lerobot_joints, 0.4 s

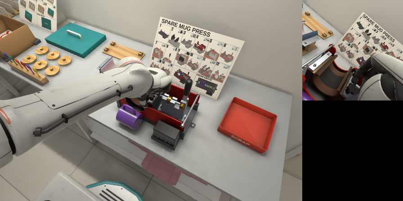R joints 5 -5 120 5 33 -28, 588 -2 155, 0 0 -100, 100 9 0, 41, tips 21 24 176, 21 110 178, 9 62 105, -14 57 94, -30 55 85. Torso joints 408. Base. Camera 223 -234 730, 50 31 -81, 51 -86 -2
{"j1.pos": 5.2, "j2.pos": -4.8, "j3.pos": 120.0, "j4.pos": 4.6, "j5.pos": 33.3, "j6.pos": -28.2, "grip.pos": 30, "thumb_x.pos": 21.2, "thumb_y.pos": 23.9, "thumb_z.pos": 176.3, "index_x.pos": 21.4, "index_y.pos": 110.2, "index_z.pos": 177.7, "middle_x.pos": 9.1, "middle_y.pos": 61.7, "middle_z.pos": 105.4, "ring_x.pos": -13.8, "ring_y.pos": 57.3, "ring_z.pos": 93.7, "little_x.pos": -30.5, "little_y.pos": 55.4, "little_z.pos": 84.6, "t1.pos": 408.4, "forward.pos": 0.0, "left.pos": 0.0, "turn_left.pos": 0.0}

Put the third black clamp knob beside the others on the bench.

{"j1.pos": 8.3, "j2.pos": -1.1, "j3.pos": 116.0, "j4.pos": 17.0, "j5.pos": 38.6, "j6.pos": -52.0, "grip.pos": 18, "thumb_x.pos": 21.2, "thumb_y.pos": 30.8, "thumb_z.pos": 176.3, "index_x.pos": 21.6, "index_y.pos": 101.3, "index_z.pos": 177.8, "middle_x.pos": 9.0, "middle_y.pos": 61.8, "middle_z.pos": 105.2, "ring_x.pos": -13.8, "ring_y.pos": 57.3, "ring_z.pos": 93.8, "little_x.pos": -30.1, "little_y.pos": 55.5, "little_z.pos": 84.1, "t1.pos": 408.4, "forward.pos": -0.2, "left.pos": 0.1, "turn_left.pos": 0.0}
